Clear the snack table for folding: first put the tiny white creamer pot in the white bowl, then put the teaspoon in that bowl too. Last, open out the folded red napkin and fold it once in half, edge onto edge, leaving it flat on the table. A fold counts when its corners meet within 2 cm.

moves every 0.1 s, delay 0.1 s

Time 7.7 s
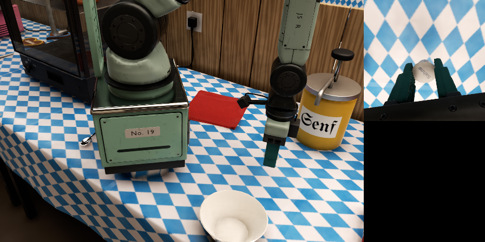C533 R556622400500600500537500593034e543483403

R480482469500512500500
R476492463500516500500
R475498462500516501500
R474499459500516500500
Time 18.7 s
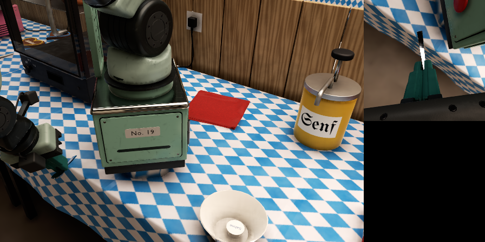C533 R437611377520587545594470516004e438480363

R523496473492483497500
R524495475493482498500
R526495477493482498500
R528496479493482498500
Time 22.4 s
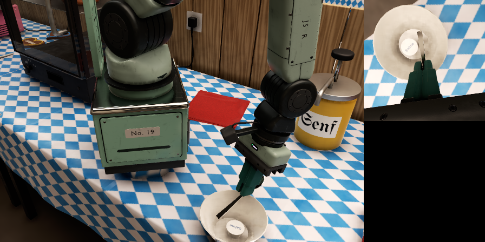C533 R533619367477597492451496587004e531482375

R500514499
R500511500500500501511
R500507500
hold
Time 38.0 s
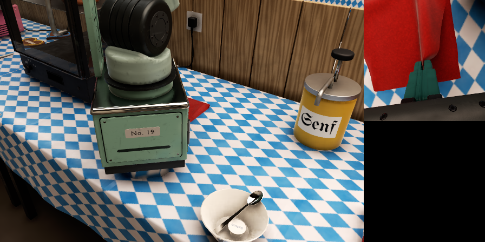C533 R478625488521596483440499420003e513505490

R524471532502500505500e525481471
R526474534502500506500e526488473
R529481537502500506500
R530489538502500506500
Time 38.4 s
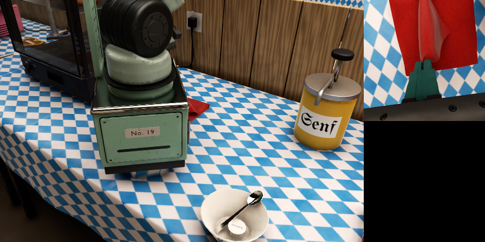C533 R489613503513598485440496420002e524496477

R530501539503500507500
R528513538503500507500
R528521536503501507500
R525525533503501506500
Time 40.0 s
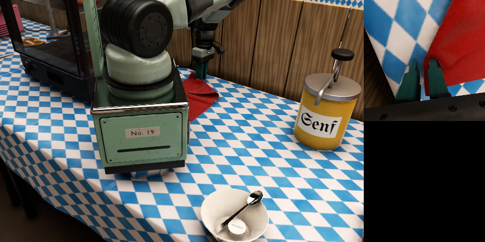C533 R520639544494599491441489420018e539536482

R500486500
R498473499
R490468492500500499500e503473491
R480468482500500498504
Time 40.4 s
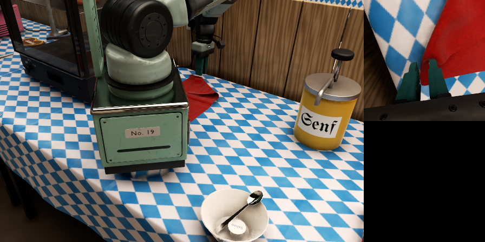C533 R520631543494599492440490420018e539531481

R472476473499500497500
R465483466499500496507
R463488464498500496500
R463488464498500496503e486473499
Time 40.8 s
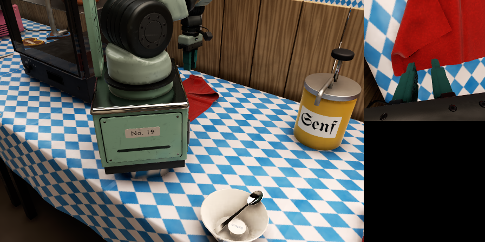C533 R507622531500600491440493420025e537516478

R463491464499500496500e484477501
R463494464499500496500e480479504
R463498462498499496500e477482508
R462501461498499496500e474486511
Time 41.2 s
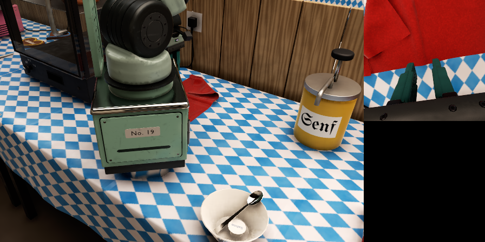C533 R491618515506599490440495420028e530505479

R464505462499500496500e472491514
R464508461499500495500e470496517
R466510462498500495500
R467511463498500496500
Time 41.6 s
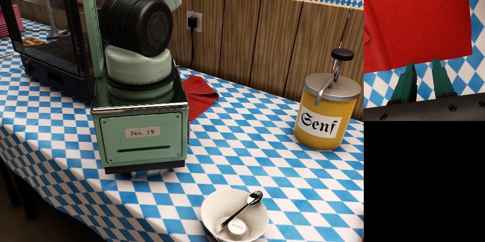C533 R475621498513598488440499420028e518500485

R471509468499500497500
R479506476499500498500
R489503487
R497501496500500499500
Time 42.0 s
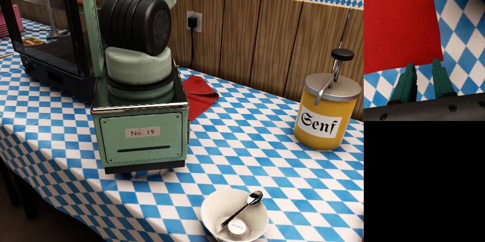C533 R464624486518597486440500420028e505502492

hold
hold
R513501508501497502500
R527502516501494504500
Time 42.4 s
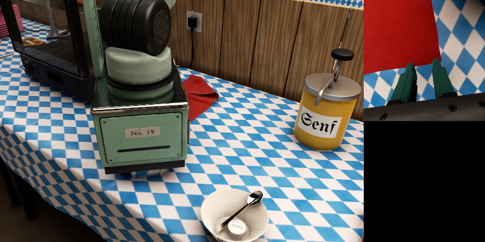C533 R464624486518597487441500420028e503503493

R538502521502492505500
R543501524503491505500
R545501525503490506500e540498475
R543502524503491506500e538501476
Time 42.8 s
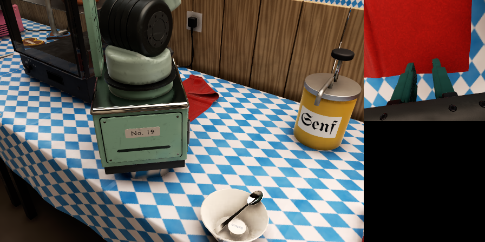C533 R481625495512599492451499413028e516500485

R545502524503491505500e535503476
R544502524503490505500
R543503524503490506500
R543505524503491505500
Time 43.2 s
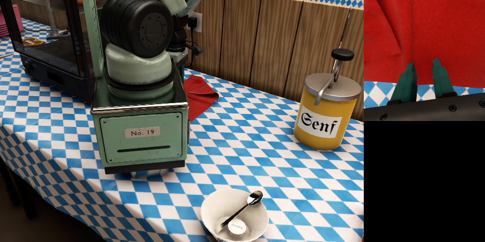C533 R500626506504600497464499407028e532502475

R541513524502494503500
R536520522501497501500
R524523514
R512522507
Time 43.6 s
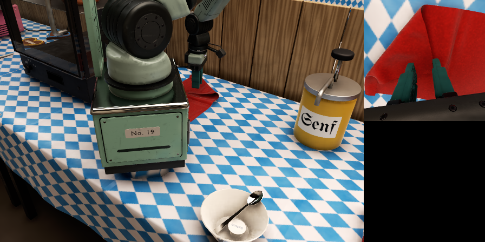C533 R515631515500600499471499404028e543510469

R504518503
R501514501e502511503
hold
R500502500
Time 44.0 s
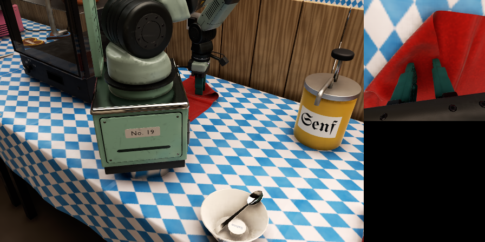C533 R519640516500600500471500404028e544517472

hold
R499501500500500500492
hold
hold
hold
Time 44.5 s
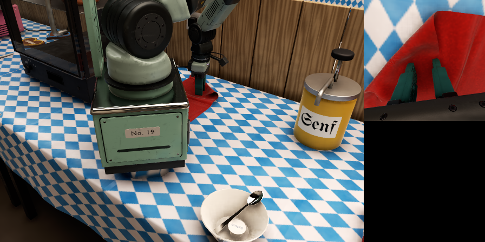C533 R518640516500600500471500404023e544518472

R500501499500500500492
hold
hold
hold
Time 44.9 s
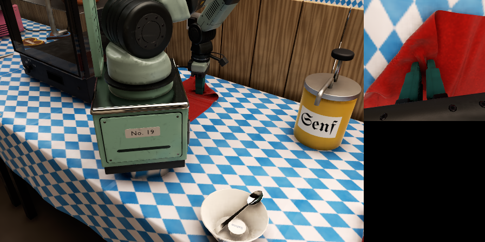C533 R518639516500600500471500404013e544518472

R500501500500500500494
R500501500500500500494
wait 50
R506492501500503501500
R512485503500506502500
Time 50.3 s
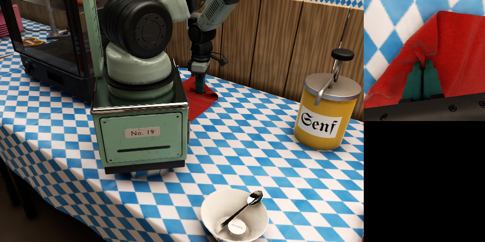C533 R518639516500600500471500404007e544518472

R512485504501511503500
R507490503501516503500
R505492502500518504500
R506492501500519505500
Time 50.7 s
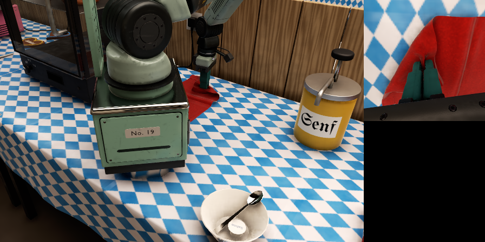C533 R523634518497600501457500410007e547515467

R506493501501518504500
R506493502501518504500
R506493502501518504500
R505493502501518504500e506499489
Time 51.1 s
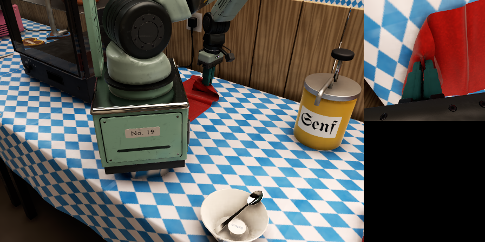C533 R525631518491599504433496426007e549513463

R505493502501518505500e506499489
R505494502501519505500e504498491
R505494502501518504500e503497493
R504494502500518504500
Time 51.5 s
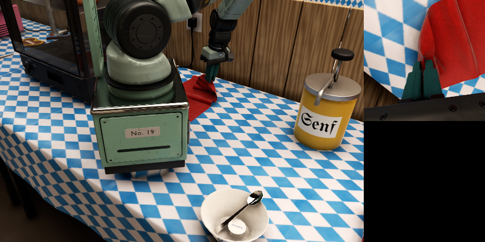C533 R528628519486599509416492447007e551512459

R506494502500518505500
R508494502500518505500
R507498502499518506500
R506503502498518507500
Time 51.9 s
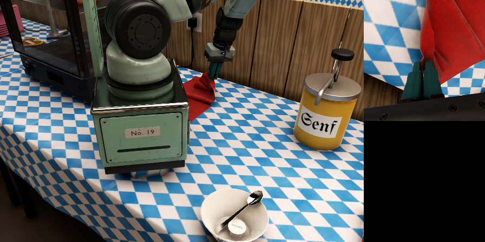C533 R530625520482597513405486471007e552511455

R505505501498517507500
R504504501498517506500
R503505501498518506500
R504505501497518507500
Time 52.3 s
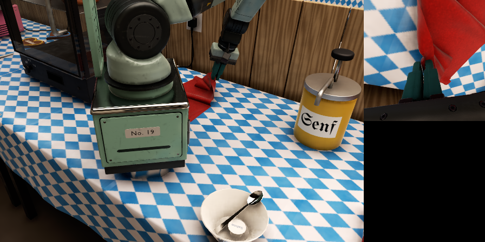C533 R532627521476596516403476498007e554514453

R505505501497518507500
R504505501498517507500
R504505502498517507495
R505505502498517507500
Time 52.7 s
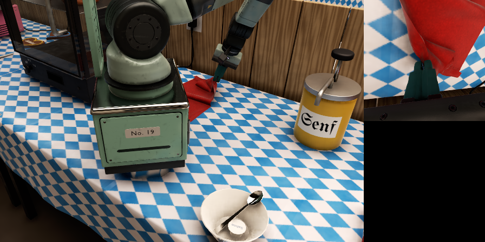C533 R534629521471594519409467525003e556517452

R505505502498517507500
R505506502497517506500
R507509503498513505500
R510512504499508503500e506517496
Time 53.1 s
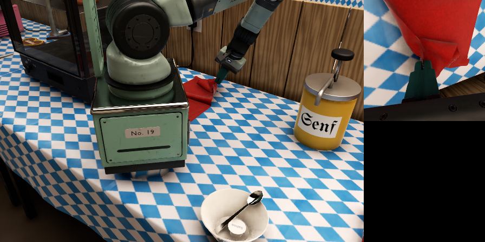C533 R536631522467591524422460548002e558520450

R514515504e506520497
R514515504500501500516e504518500
R509509502500500500500e502510501
hold
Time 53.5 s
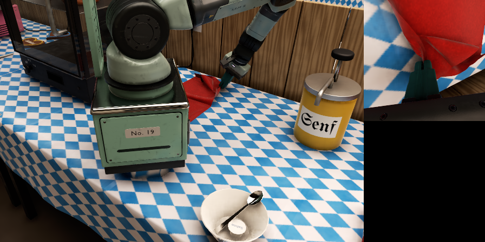C533 R541637524466591525427458554002e560528450

hold
R500497500
R504487498
R506475494
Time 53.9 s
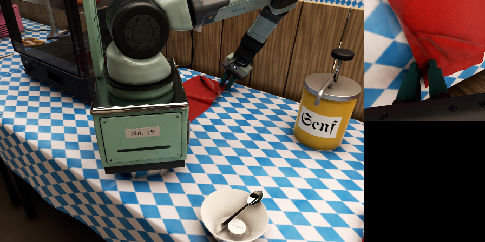C533 R542638524466591525427458554018e560528450

R495469492498500498500
R480468492496500495506
R465475491494500492500
R455484490492500490510
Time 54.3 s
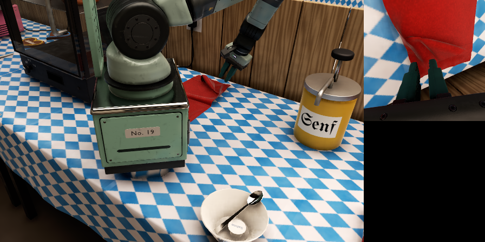C533 R540625521470592523426462555018e557515449

R450490491491500489500
R450493491492500489500
R447498492493500491500
R447503493494500492500e441482538
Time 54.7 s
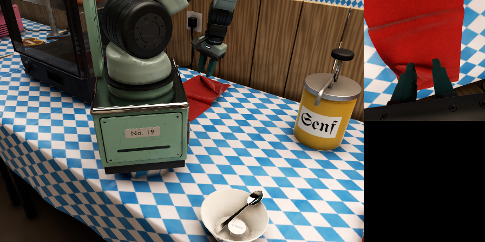C533 R519620517485598512421481559028e535495465

R449507494494500493500e441491536
R449509495494500493500e437495534
R458509496496500494500
R467507497497499496500
